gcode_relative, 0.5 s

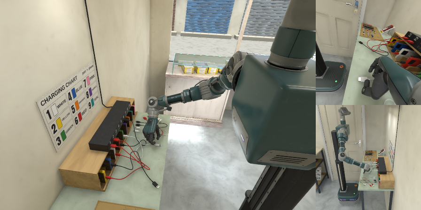R 356 -324 26, -30 19 -94, 35 93 7, 13, tips 17 27 106, 17 67 108, 6 43 74, -10 40 66, -22 39 59. Base. Camera 285 386 731, 8 -84 -54, -99 -12 3

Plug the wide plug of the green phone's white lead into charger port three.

G91 G1 X-0.7 Y-0.8 Z-11.0 A-0.2 B9.6 C15.5 S13.5
